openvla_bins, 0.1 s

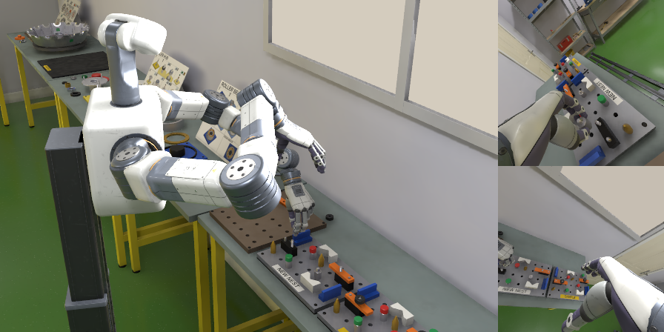R 119 2 1503, 1 90 44, 99 -8 14, 96, tips 15 -12 123, 21 106 124, 4 106 125, -13 107 122, -28 104 102. L 150 195 1914, 2 91 41, -39 -38 84, 14, tips 15 -33 124, 23 -63 125, 6 -62 125, -10 -43 56, -22 -42 51. Base. Camera 1126, -1 -90 -44

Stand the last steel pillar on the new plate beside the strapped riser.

128 128 128 128 128 128 255 128 128 128 128 128 128 128 128 128 128 128 128 128 128 128 143 134 117 127 117 122 0 128 128 128 128 128 128 128 128 128 128 128 128 128 128 128 128 128 128
